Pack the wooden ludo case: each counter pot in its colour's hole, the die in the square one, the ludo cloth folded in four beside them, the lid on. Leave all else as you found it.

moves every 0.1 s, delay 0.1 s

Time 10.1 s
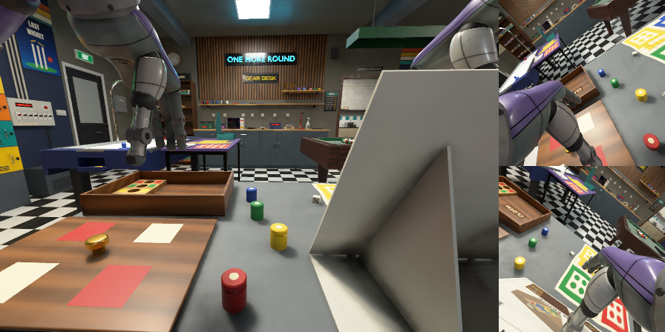C513 R558506308500600500499500600096t515488623i521606624m504606625r487607622e601513259 L471513308500600500502500400096t515512623i521394624m504394625r487393622e414510270 E499512

hold
R500499500 L500498500
R500495499e500495499 L500495499e500495499
R500489499e499490498 L500490499e500490498
R500484498e499485497 L500485498e501486497
R500481499e498482497 L500481499e502483497
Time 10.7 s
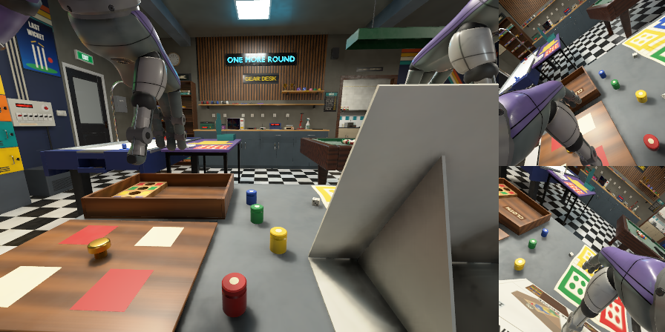C513 R558506309500600500499500600096t515488623i521606624m504606625r487607622e601514260 L471513309500600500502500400096t515512623i521394624m504394625r487393622e414511270 E499512

R500476499501500500500e497479498 L500476499501500500500e503479496
R500472499e495476498 L500472499e505477496
R500475499e496478498 L500475499e504479497
R500480500e498480497 L500480500e503481497
R500482500e499481496 L500482500e502482497
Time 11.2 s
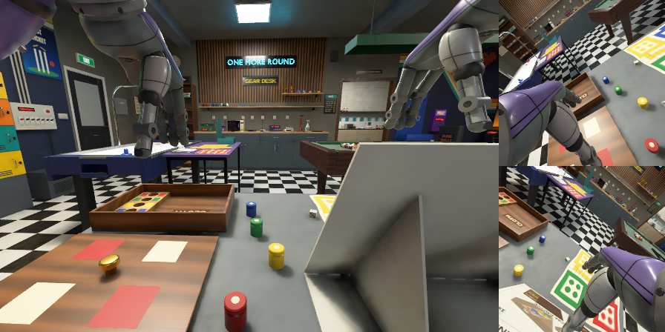C513 R558505312500600501499499600096t515488623i521606624m504606625r487607622e599515263 L471512312500600501502501400096t515512623i521394624m504394625r487393622e416512272 E499512

R500482500e499482497 L500482500e502483498
R500481500e499480497 L500480500e502482497
R500479500e499478496 L500479500e502481497
R500478500e498477496 L500478500e502480497
R500479500e499478496 L500480500e502480497
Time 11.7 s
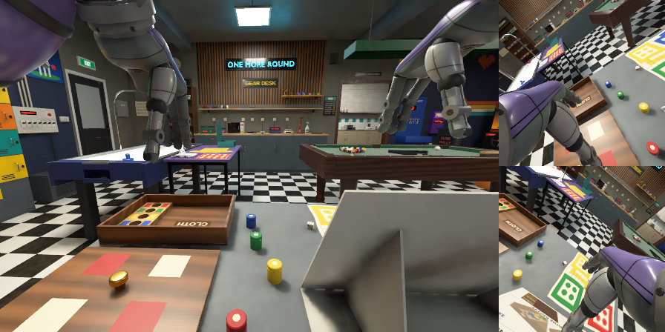C513 R557507317500600501498499600096t515488623i521606624m504606625r487607622e598515265 L471513316500600501502501400096t515512623i521394624m504394625r487393622e417514275 E499512

R500480500e499478496 L500480500e502480497
R500478501e498477496 L500478501e502479497
R500477501e498477497 L500477501e503479497
R500478501e498478497 L500477500e503479497
R500479500e498479497 L500479500e503480497
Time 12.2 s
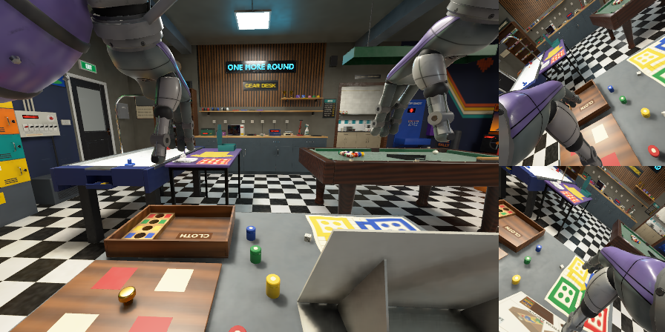C513 R557508321500600501499499600096t515488623i521606624m504606625r487607622e597518267 L471515320500600501502501400096t515512623i521394624m504394625r487393622e418517277 E499512

R500480500e498480497 L500481501e502482498
R500480500e498480497 L500481501e502482498
R500482501e499481498 L500482500e502482498
R500481501e499480498 L500481500e502481498
R500478500e498478498 L500478501e503479498
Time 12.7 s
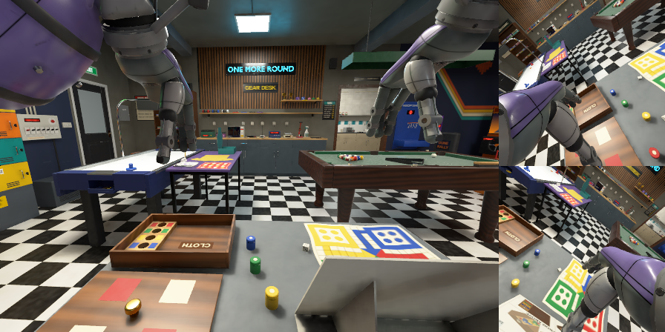C513 R557509324500600501498499600096t515488623i521606624m504606625r487607622e596518268 L471515323500600501502501400096t515512623i521394624m504394625r487393622e419518279 E499512

R500476500e497476498 L500476501e504478497
R500479500e497479498 L500479500e503480498
R500482501e498481499 L500482500e502483498
R500483501e498481499 L500482501e502482498
R500486501e499484499 L500485501e501485499
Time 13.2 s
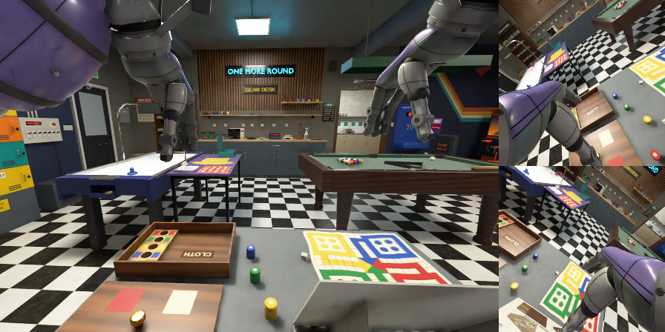C513 R557509327500600501498499600096t515488623i521606624m504606625r487607622e595517270 L471515326500600501502501400096t515512623i521394624m504394625r487393622e420518280 E499512

R500489501500500500500e501487499 L500489501499500500500e500488499
R500494501e501492500 Le499493499
R500499501499500500500
hold
hold
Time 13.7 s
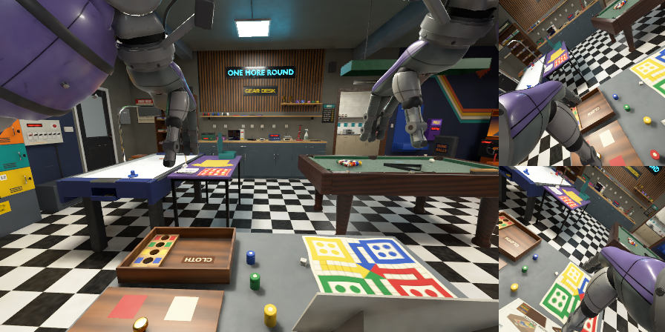C513 R557511328500600499498501600096t515488623i521606624m504606625r487607622e595518271 L471517328500600500502500400096t515512623i521394624m504394625r487393622e420519281 E499512

hold
hold
E500506
E501528
E501560
E502594
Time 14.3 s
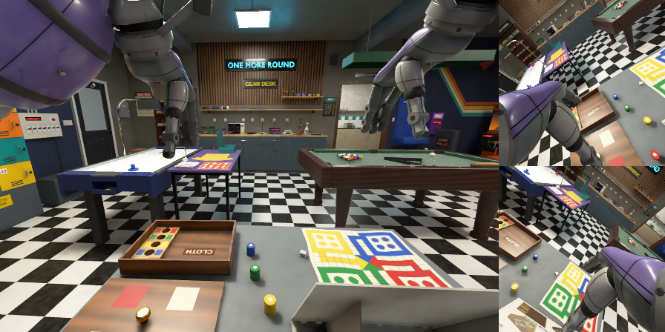C518 R558508327500600500499500600096t515488623i521606624m504606625r487607622e595515270 L472515327500600500501500400096t515512623i521394624m504394625r487393622e421517281 E499517

E502619
E502630
E502623
E502600
E502566
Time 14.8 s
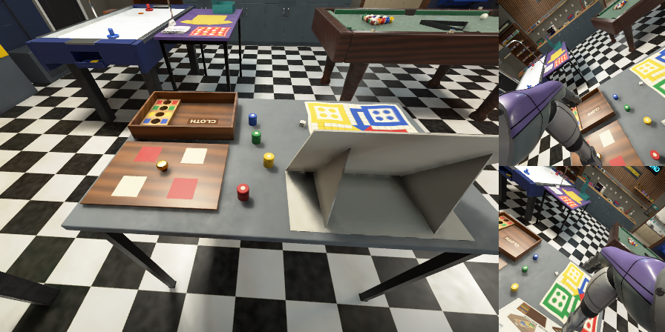C554 R559491329500600500500500600096t515488623i521606624m504606625r487607622e595498271 L473498330500600500499500400096t515512623i521394624m504394625r487393622e421500284 E500553

hold
hold
hold
hold
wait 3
B501499496
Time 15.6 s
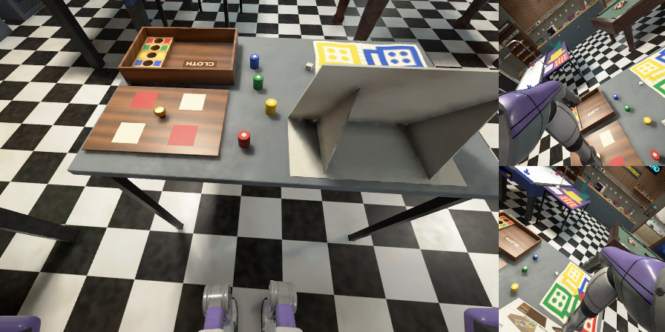C561 R560488330500600500501500600096t515488623i521606624m504606625r487607622e596495272 L474495332500600500499500400096t515512623i521394624m504394625r487393622e422497286 E500560

B502498488
B504496477
B507494465
B509493455
B510491447
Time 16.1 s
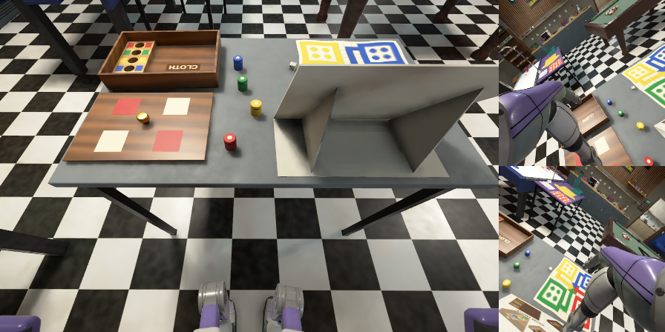C561 R560488330500600500501500600096t515488623i521606624m504606625r487607622e596495272 L474495332500600500499500400096t515512623i521394624m504394625r487393622e422497287 E500560

B511490440
B512488432
B513487426
L501500501 B514486423
B514486420
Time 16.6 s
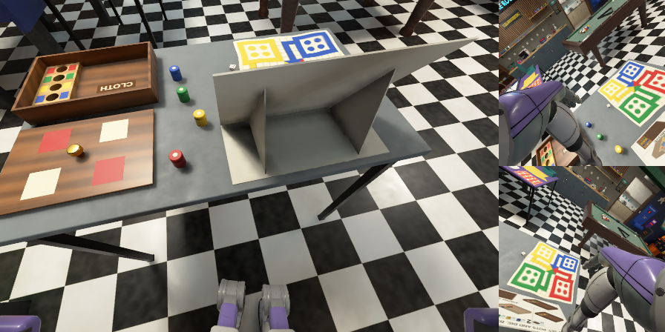C561 R560488330500600500501500600096t515488623i521606624m504606625r487607622e596495272 L474495332500600500499500400096t515512623i521394624m504394625r487393622e422497286 E500560

B514486418
B514486420
B515486421
B514487425
B513488428
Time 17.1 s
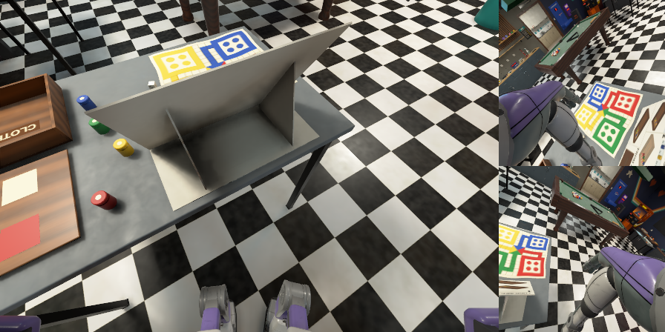C561 R560488330500600500501500600096t515488623i521606624m504606625r487607622e596495272 L474495332500600500499500400096t515512623i521394624m504394625r487393622e422497286 E500560

B512489434
B510490442
B509491449
B508493458
B506495469
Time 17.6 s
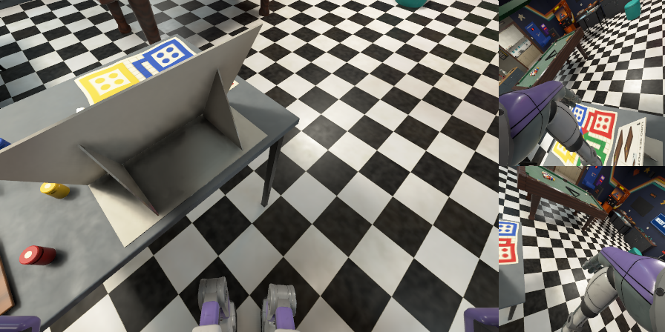C561 R560488330500600500501500600096t515488623i521606624m504606625r487607622e594495273 L474495332500600500499500400096t515512623i521394624m504394625r487393622e420497285 E500560

B504497479
hold
hold
hold
hold
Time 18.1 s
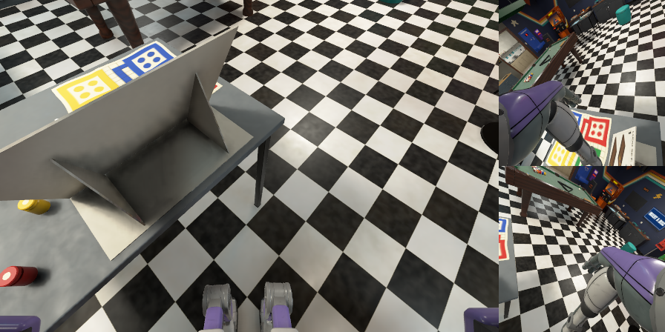C561 R560488330500600500501500600096t515488623i521606624m504606625r487607622e596495272 L474495332500600500499500400096t515512623i521394624m504394625r487393622e422497287 E500560

hold
hold
B503498498
B508493494
B515487488
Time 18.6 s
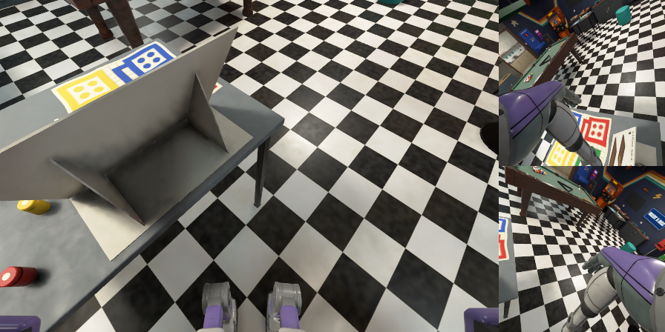C561 R560488330500600500501500600096t515488623i521606624m504606625r487607622e596495272 L474494332500600500499500400096t515512623i521394624m504394625r487393622e422497286 E500560

B522481482
B529476477
B534472474
B539468471
B541465468
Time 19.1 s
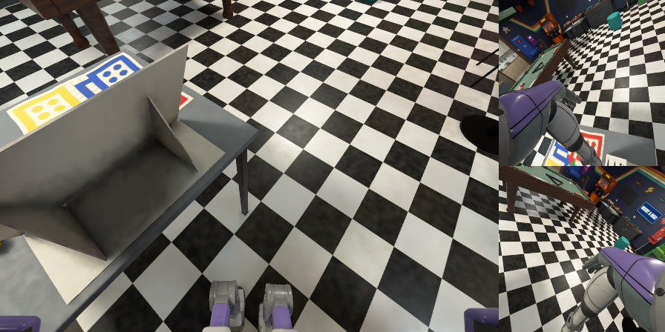C561 R560488330500600500501500600096t515488623i521606624m504606625r487607622e594495271 L474495332500600500499500400096t515512623i521394624m504394625r487393622e420497284 E500560

B543462465
B544461464
B545461464
B544463466
B541465468
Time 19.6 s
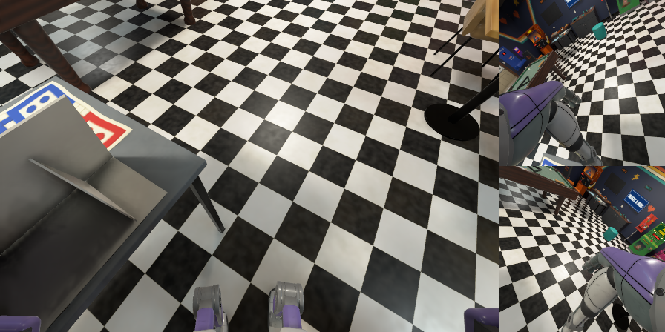C561 R560488330500600500501500600096t515488623i521606624m504606625r487607622e596495272 L474495332500600500499500400096t515512623i521394624m504394625r487393622e422497286 E500560

B537468471
B533471473
B528477478
B523482482
B516487488
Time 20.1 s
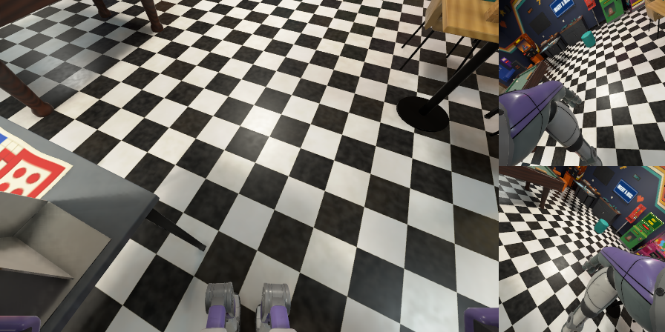C561 R560488330500600499501501600096t515488623i521606624m504606625r487607622e595495272 L474495332500600500499500400096t515512623i521394624m504394625r487393622e421496286 E500560

B509492493
B505497499
B508497504
B518493509
B529488513
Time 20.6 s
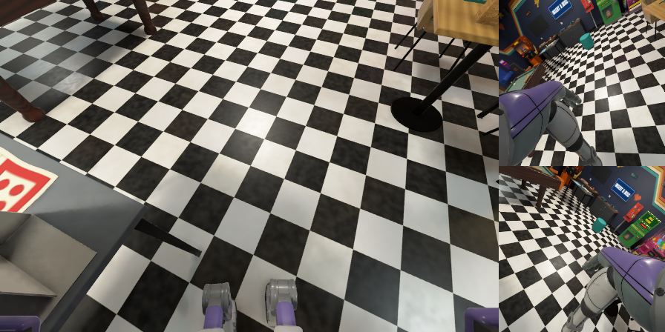C560 R560488330500600500501500600096t515488623i521606624m504606625r487607622e596496272 L474494332500600500499500400096t515512623i521394624m504394625r487393622e422497287 E500560

B539484517
B548481522
B555479525
B559478527
B562477528
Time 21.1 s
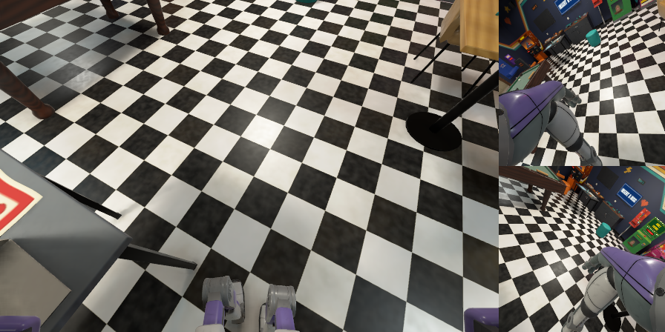C561 R560488330500600500501500600096t515488623i521606624m504606625r487607622e596495272 L474495332500600500499500400096t515512623i521394624m504394625r487393622e422497287 E500560

B564476530
B564476530
B560477528
B555479525
B550481523
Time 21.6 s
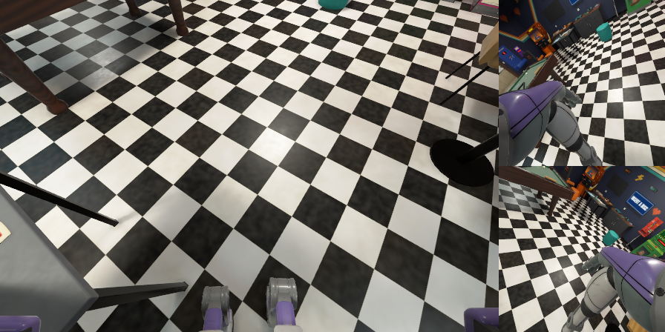C561 R560488330500600499501501600096t515488623i521606624m504606625r487607622e595495267 L474495332500600500499500400096t515512623i521394624m504394625r487393622e421497284 E500560

B543484520
B534487516
B525490512
B514494507
B505498503
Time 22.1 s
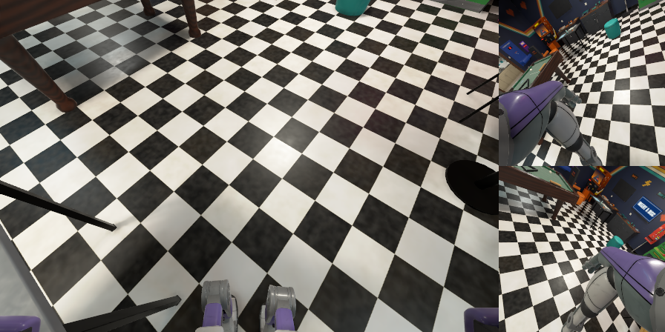C561 R560488330500600499501501600096t515488623i521606624m504606625r487607622e595495270 L474495332500600500499500400096t515512623i521394624m504394625r487393622e422496285 E500560

B504500502
B508501505
B514500510
B521500515
B526500518
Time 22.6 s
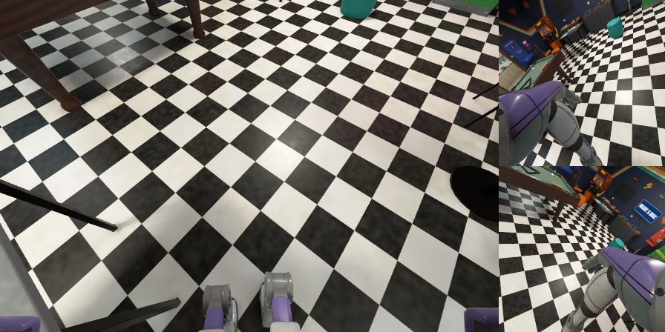C561 R560488330500600500501500600096t515488623i521606624m504606625r487607622e596495270 L474495332500600500499500400096t515512623i521394624m504394625r487393622e422497286 E500560

B531501521
B535501524
B539502527
B544502531
B549502535
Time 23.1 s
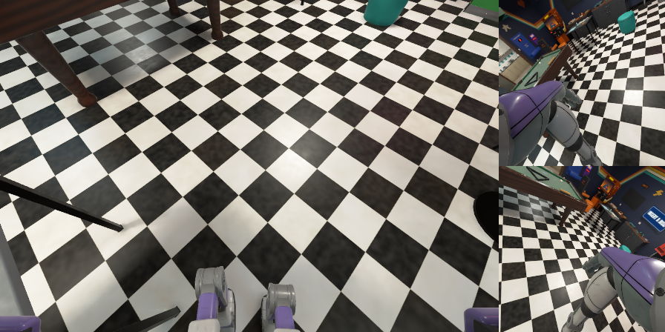C561 R560488330500600500501500600096t515488623i521606624m504606625r487607622e596495272 L474494332500600500499500400096t515512623i521394624m504394625r487393622e422497287 E500560

B553502537
B557503539
B559503541
B563503544
B565504546
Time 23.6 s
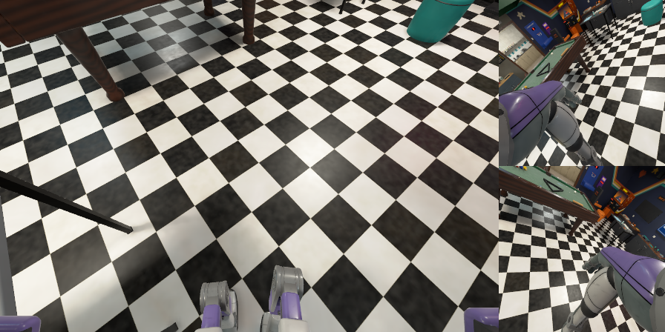C561 R560488330500600500501500600096t515488623i521606624m504606625r487607622e597495267 L474495332500600500499500400096t515512623i521394624m504394625r487393622e423497285 E500560

B568504548
B570504550
B572504551
B574504552
B576505553
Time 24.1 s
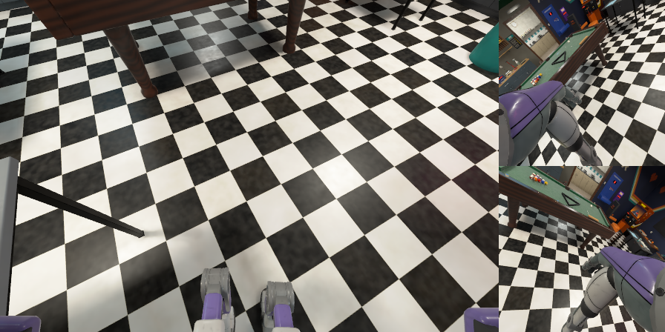C561 R560488330500600500501500600096t515488623i521606624m504606625r487607622e597495266 L474494332500600500499500400096t515512623i521394624m504394625r487393622e423497284 E500560

B575505553
B576505553
B577505554
B575504553
B575504553
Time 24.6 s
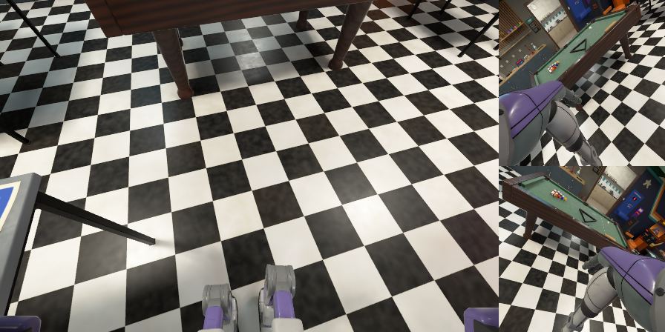C561 R560488330500600499501501600096t515488623i521606624m504606625r487607622e596495272 L474495332500600500499500400096t515512623i521394624m504394625r487393622e422497286 E500560

B575504553
B572505550
B570504549
B569504548
B566503547
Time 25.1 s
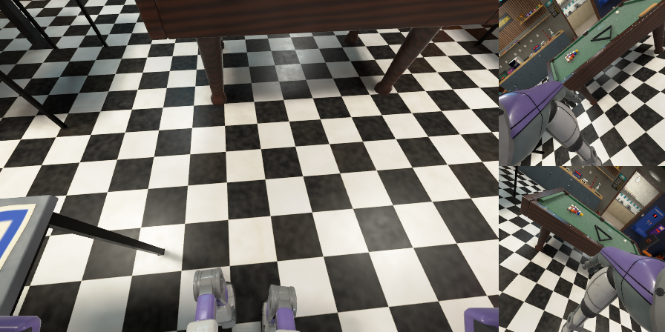C561 R560488330500600500501500600096t515488623i521606624m504606625r487607622e596495272 L474495332500600500499500400096t515512623i521394624m504394625r487393622e422497287 E500560

B563503544
B559503541
B555503539
B551503536
B548502534
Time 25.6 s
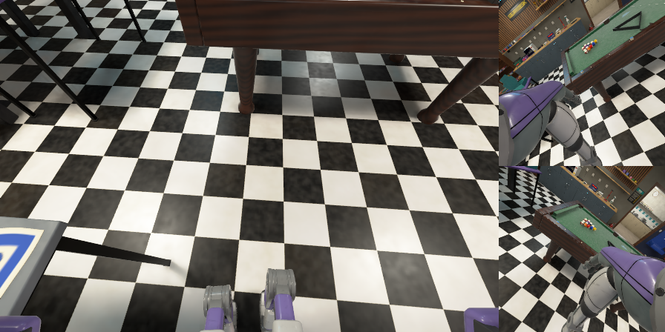C561 R560488330500600499501501600096t515488623i521606624m504606625r487607622e597495268 L474495332500600500499500400096t515512623i521394624m504394625r487393622e423497285 E500560

B544502531
B539501527
B535501524
B529501521
B524501517
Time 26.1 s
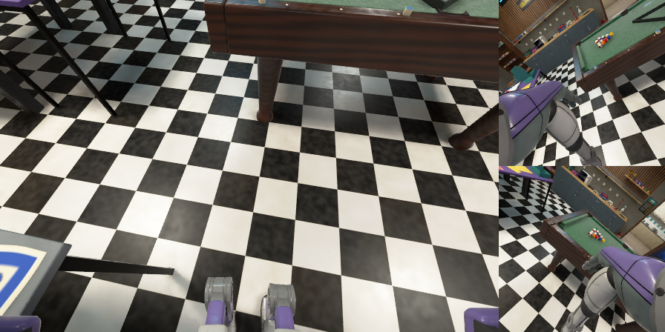C561 R560488330500600499501501600096t515488623i521606624m504606625r487607622e596495269 L474495332500600500499500400096t515512623i521394624m504394625r487393622e422497285 E500560

B519500513
B513500509
B508500506
B504500503
B507500506
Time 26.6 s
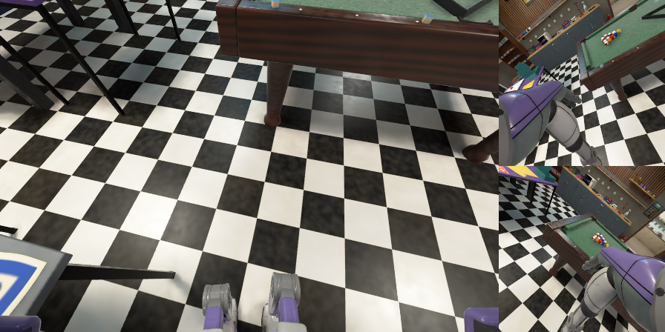C561 R560488330500600500501500600096t515488623i521606624m504606625r487607622e596495271 L474495332500600500499500400096t515512623i521394624m504394625r487393622e422497286 E500560

B515499514
B526499525
B537499534
B547499543
B553499549
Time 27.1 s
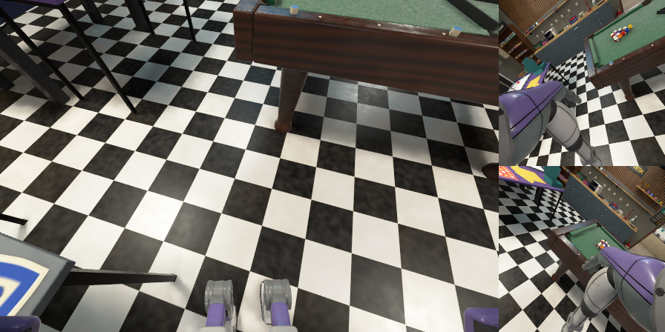C561 R560488330500600500501500600096t515488623i521606624m504606625r487607622e596495272 L474495332500600500499500400096t515512623i521394624m504394625r487393622e422497287 E500560

B560500556
B564500559
B568500563
B570501565
B569501564
